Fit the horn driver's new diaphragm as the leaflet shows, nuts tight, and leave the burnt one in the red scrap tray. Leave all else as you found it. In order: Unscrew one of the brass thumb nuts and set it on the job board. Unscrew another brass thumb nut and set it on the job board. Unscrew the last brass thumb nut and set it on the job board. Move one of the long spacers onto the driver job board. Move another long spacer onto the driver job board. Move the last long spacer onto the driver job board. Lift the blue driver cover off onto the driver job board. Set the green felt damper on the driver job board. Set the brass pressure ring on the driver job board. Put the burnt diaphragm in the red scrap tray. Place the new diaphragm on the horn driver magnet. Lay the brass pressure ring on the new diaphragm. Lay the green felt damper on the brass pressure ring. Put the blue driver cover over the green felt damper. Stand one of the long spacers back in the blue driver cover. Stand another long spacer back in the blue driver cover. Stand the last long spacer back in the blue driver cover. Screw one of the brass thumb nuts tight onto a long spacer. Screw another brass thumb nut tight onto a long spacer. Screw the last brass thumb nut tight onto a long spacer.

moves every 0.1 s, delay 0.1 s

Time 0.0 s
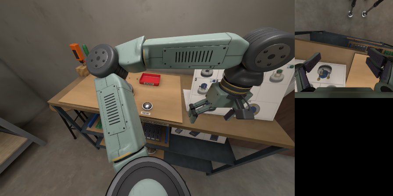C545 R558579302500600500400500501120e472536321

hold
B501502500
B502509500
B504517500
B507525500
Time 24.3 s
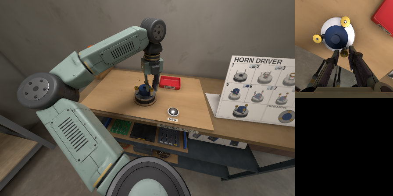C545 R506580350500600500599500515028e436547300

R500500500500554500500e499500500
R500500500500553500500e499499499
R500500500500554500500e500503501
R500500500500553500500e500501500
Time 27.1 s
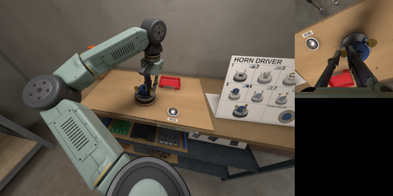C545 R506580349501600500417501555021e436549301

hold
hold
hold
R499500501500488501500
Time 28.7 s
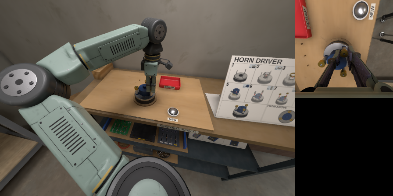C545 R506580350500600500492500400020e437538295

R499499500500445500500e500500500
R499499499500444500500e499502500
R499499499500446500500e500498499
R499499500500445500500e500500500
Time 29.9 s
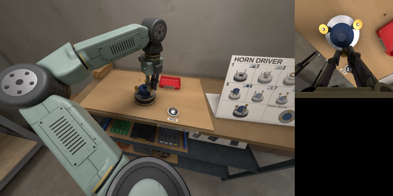C545 R506580349500600500561500579020e437538294

R499499500500447500500e500497498
R499499501500456500500e500502501
R499499501500468500514e500501501
R499499501500482500507
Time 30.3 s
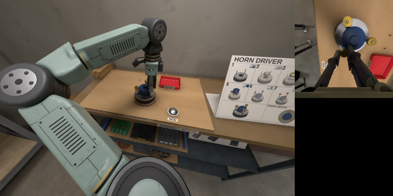C545 R506580349500600500500500600020e437538295

hold
hold
R500500500500502500500
R500500500500513500500
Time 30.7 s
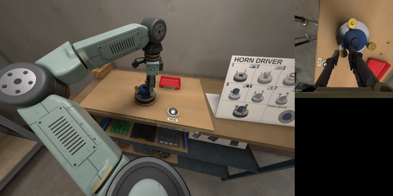C545 R506579350500600500496500600028e437538294

R500500500500526500500
R500501500500538500500
R501500500500548500500e498523514
R500500500500552500500e499516510
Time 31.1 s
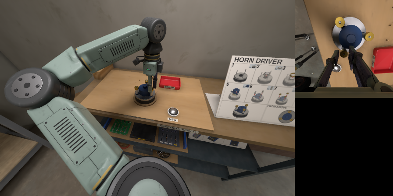C545 R506579350500600500548500587028e436545299

R500500500500554500500e500508505
R500500499501555500500e500502501
R500500499500554500500e501502502
R500500500500553501500e501497499
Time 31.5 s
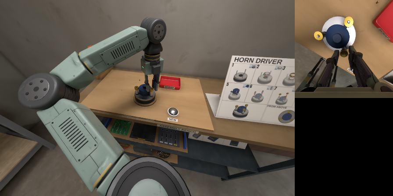C545 R506580350501600500594499534028e436547300

R500500501500554500500e500500500
R500500500500555500500e499500499
R500500500500555500500e500498499
R500500500500553500500e500500500
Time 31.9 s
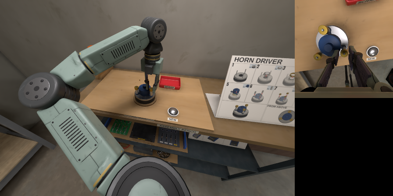C545 R506579350500600500584500446028e436546300

R499500500500554500500e500497498
R500500500500554500500e500500500
R500500500500553500500e500500500
R500501500500555500500e500504502
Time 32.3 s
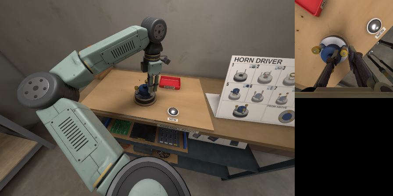C545 R506579350500600500519500402028e436546300

R500500500500554500500e499503501
R500500500500553500500e500498499
R500500500500554500500e500500500
R500500500500554500500e500499499
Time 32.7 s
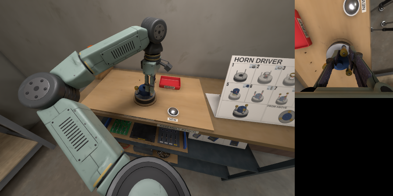C545 R506580350500600500441500419028e436547300

R500500500500554500500e500500500
R500500500500554500500e500499499
R500500500500553500500e500497498
R500500500500555500500e500501501
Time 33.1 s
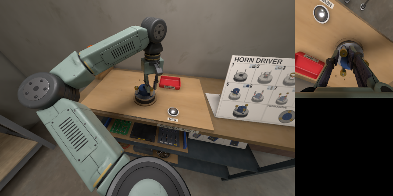C545 R506579350500600500401500487028e436546299

R500499499500553500500e500501501
R500500500500543500500e500500500
R500500500500532500500
R500500500500518500500
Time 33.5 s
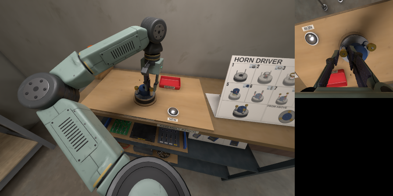C545 R506579349500600500414500551028e436548300

R500500500500506500500
hold
R500500500500500500484
hold
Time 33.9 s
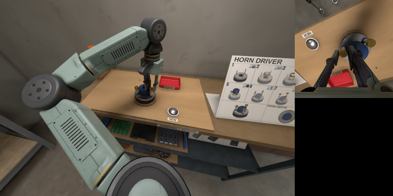C545 R506579349500600500417500555027e436548301

hold
hold
hold
hold
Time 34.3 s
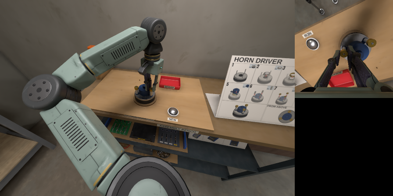C545 R506580349500600500417500556021e436549301

hold
hold
hold
hold
R499500501500487500500
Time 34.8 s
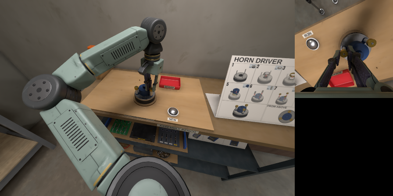C545 R506580349500600500417500556020e436549301

R499500501500473500500e501485492
R499500501500460501500
R499499501500450501500
R499499501500446500500
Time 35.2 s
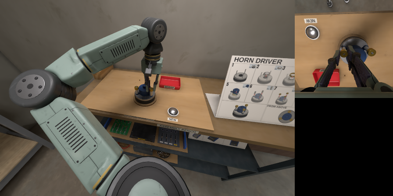C545 R506580349500600500400500503020e436541297

R499499501500446500500e502488493
R499499501500445501500e501497499
R499499501500445501500e500500500
R499499500500446501500e500501501
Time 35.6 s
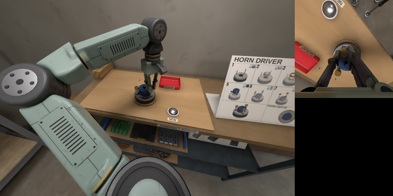C545 R506579349500600500429500430020e437538295

R498499500500445501500e500501501
R498499500500445501500e501497498
R498499500500445501500e500499499
R498499500500445501500e501497499
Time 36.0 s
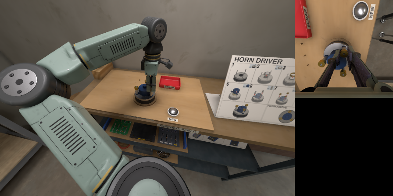C545 R506579350500600500503500400020e437538295

R498499500500446500500e501497499
R498499500500446500500e500503502
R498499499499446501500e500500501
R499499499499445500500e501498500
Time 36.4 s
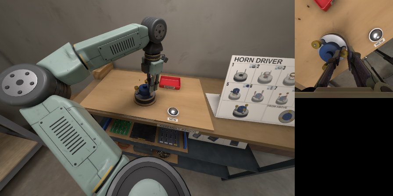C545 R506579350500600500568500426020e437538295

R499498499500445500500e500500500
R499498499500445500500e501497498
R499498499499446500500e500499499
R499498499499446500500e500503502
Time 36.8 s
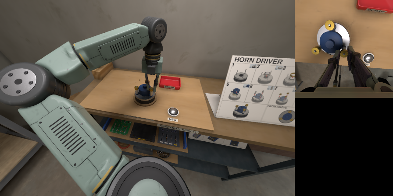C545 R506579350500600500600500500020e437538294

R499498499500446500500e500499500
R499498499500446500500e500500500
R500499500500447500500e501498499
R500501500499446500500e501499500
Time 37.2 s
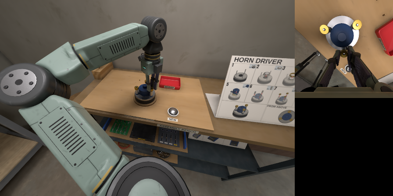C545 R506579350500600501561499579020e437538294

R500500499499448500500e500500500
R500500500500457500500e500501501
R500500500500468500500
R500500500500482500500
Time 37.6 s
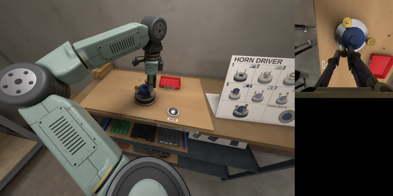C545 R506579350500600500505500600020e437538294

hold
hold
R501490500500502500500
R505482500500505500500
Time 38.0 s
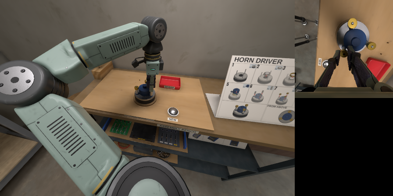C545 R506577349500600500496500600020e438536293

R513485501500518500500
R520493502500531500500e511510522
R523499502500538500500
R523502502500541500500
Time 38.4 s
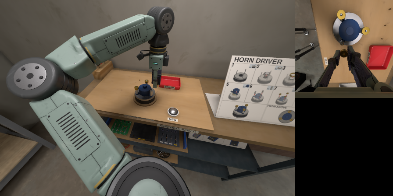C545 R514573350500600500536500593020e442538301

R522507501500543500500
R520511501500543500500
R516515501501542500500
R514517501501543499500e505510510
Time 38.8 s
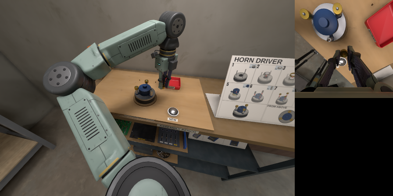C545 R522577351500600500581500559020e446544309

R511518501500542500500e504509508
R509520500500543500500e503506505
R507522500500543500500e500510504
R505522500500544500500e499509503
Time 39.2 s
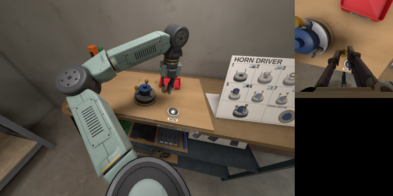C545 R526586351500600500599500490020e448549313

R503522501500543499500e498508502
R502522500500541499500
R501522500500531500500
R501521500500521500500e498508501
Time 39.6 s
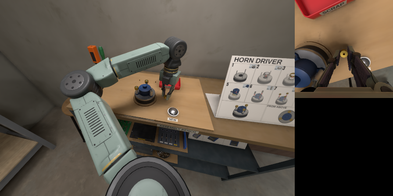C545 R528597351500600500577500437020e447555315

R501515500500510500500e498497497
R500508500e498493496
R500504500e499496498
R500501500500500500514e499499499
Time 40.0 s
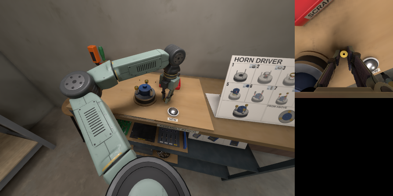C545 R528601351500600500571500430020e447554314

R500501500500500500512
hold
hold
hold
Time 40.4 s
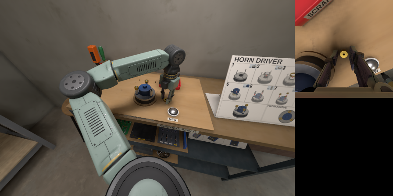C545 R528601351500600500571500430033e447554314

hold
R500488500500503500500
R499475500500508500500
R499470501500522500500
R498472501500536500500
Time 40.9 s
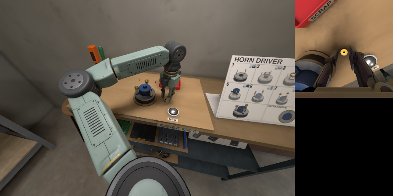C545 R527594351500600500564500423033e448551314

R496475502500543500500e502489497
R494476503500545500500e502489497
R492477504500544500500e502489496
R491479506500545500500e501492497
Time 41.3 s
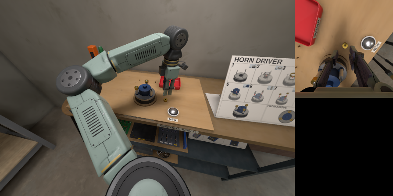C545 R526583352500600500505500400033e448548313

R489481507500544500500e500495498
R486484509500544501500e499494496
R483487511500545501500e497495495
R482490512500545500500e496496495
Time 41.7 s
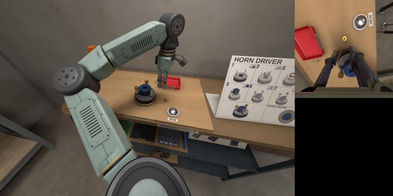C545 R521576355500600500448500414033e448546311

R481495513500545500500e494494492
R479499513500545500500e493499493
R479500513501545500500e494498493
R479500514501544500500e494503496
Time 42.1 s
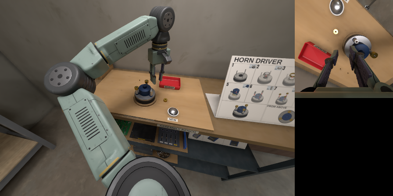C545 R511573361500600500403500475033e445544308

R478500514500542500500e495508500
R477502515500538500500e496501497
R483505512500524501500e496497494
R489505507501511501500
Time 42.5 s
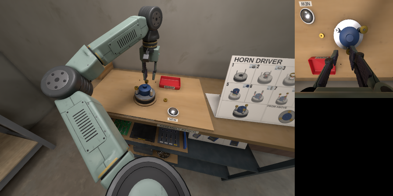C545 R501574368501600500405501532033e443545307

R495504503
hold
R500500500500500500500
hold
